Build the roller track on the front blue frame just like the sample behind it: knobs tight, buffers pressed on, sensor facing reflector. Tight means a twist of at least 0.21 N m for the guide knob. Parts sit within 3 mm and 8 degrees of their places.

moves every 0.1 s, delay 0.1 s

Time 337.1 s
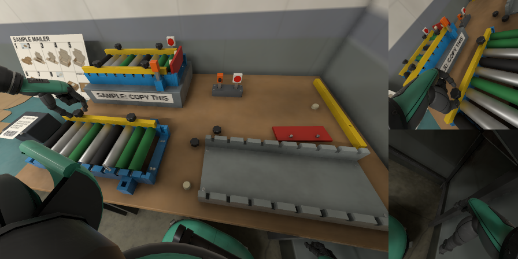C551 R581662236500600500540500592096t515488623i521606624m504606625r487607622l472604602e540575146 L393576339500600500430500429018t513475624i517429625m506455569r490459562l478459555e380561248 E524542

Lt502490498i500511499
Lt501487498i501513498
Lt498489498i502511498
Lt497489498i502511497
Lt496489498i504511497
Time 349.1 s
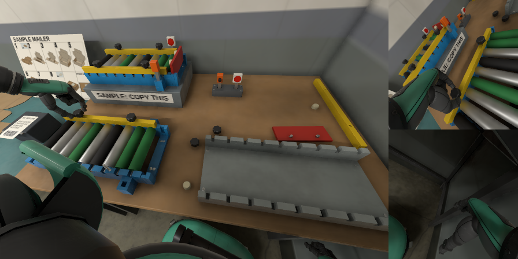C551 R581662236500600500540500592096t515488623i521606624m504606625r487607622l472604602e540575146 L393576339500600500430500429014t516473624i515432625m506455569r490459562l478459555e380562248 E524542

Lt497489498i503511497
Lt496488498i504511497
Lt495487497i505512497
Lt495486497i506513497
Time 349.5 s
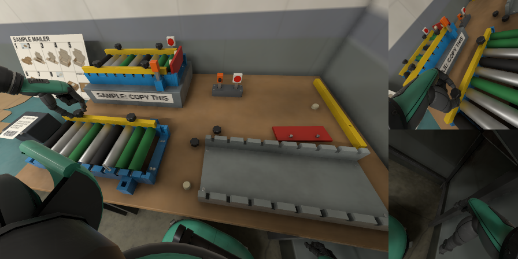C551 R581662236500600500540500592096t515488623i521606624m504606625r487607622l472604602e540575146 L393576339500600500430500429013t513473625i517433625m506455569r490459562l478459555e380562248 E524542

Lt496485498i505513497
Lt498484498i503514497
Lt500485498
Lt496496500i503503500
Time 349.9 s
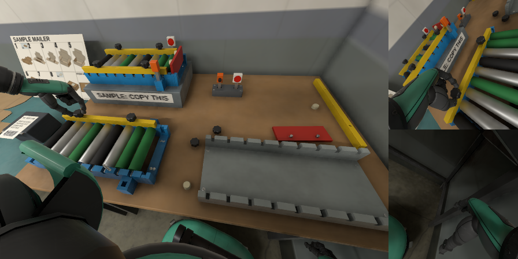C551 R581662236500600500540500592096t515488623i521606624m504606625r487607622l472604602e540575146 L393576339499600500430500429008t503469625i527437625m506455569r490459562l478459555e380562248 E524542

Lt496499500i504499500
Lt496500499i504498499
Lt500503499i500495499
L500500500t507507500i493492500
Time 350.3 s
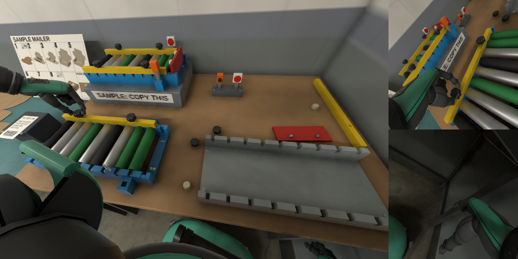C551 R581662236500600500540500592096t515488623i521606624m504606625r487607622l472604602e540575146 L393576339499600500430500429006t498468624i532438625m506455569r490459562l478459555e380561248 E524542

Lt515509500i486492500
Lt517506500i485495500
Lt512501500i490500500
Lt505494499i496506499
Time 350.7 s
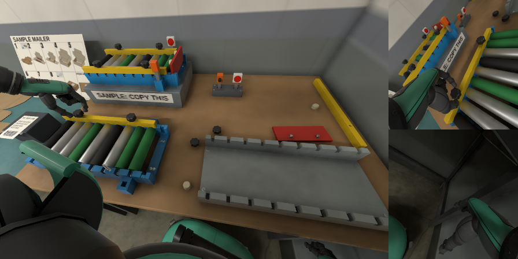C551 R581662236500600500540500592096t515488623i521606624m504606625r487607622l472604602e540575146 L393576339500600500430500429018t511475624i519429625m506455569r490459562l478459555e380562248 E524542

Lt501488498i500512498
Lt501488498i502512498
Lt498489498i502511498
Lt497489498i503511498
